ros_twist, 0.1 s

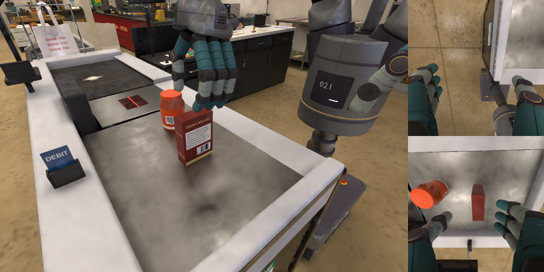R 819 -99 222, 14 -1 -99, 1 100 -1, 123, tips 0 -84 232, 37 67 234, 0 67 234, -37 67 234. L 699 370 285, 0 0 -100, 0 -100 0, 202, tips 0 120 232, 37 -117 234, 0 -117 234, -37 -117 234. Camera 1121 344 441, -49 -66 -57, -79 61 -1

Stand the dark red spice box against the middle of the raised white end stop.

right_twist: {linear: {x: 0.003, y: 0.017, z: -0.007}, angular: {x: 0.00, y: 0.00, z: 0.00}}
right_gripper: {position: 0.106}
right_thumb: {thumb_x: 0.000, thumb_y: 0.032, thumb_z: 0.002}
right_index: {index_x: 0.000, index_y: 0.023, index_z: 0.000}
right_middle: {middle_x: 0.000, middle_y: 0.023, middle_z: 0.000}
right_ring: {ring_x: 0.000, ring_y: 0.023, ring_z: 0.000}
left_twist: {linear: {x: 0.001, y: -0.001, z: 0.000}, angular: {x: 0.00, y: 0.00, z: 0.00}}
left_gripper: {position: 0.202}
left_thumb: {thumb_x: 0.000, thumb_y: 0.000, thumb_z: 0.000}
left_index: {index_x: 0.000, index_y: 0.000, index_z: 0.000}
left_middle: {middle_x: 0.000, middle_y: 0.000, middle_z: 0.000}
left_ring: {ring_x: 0.000, ring_y: 0.000, ring_z: 0.000}
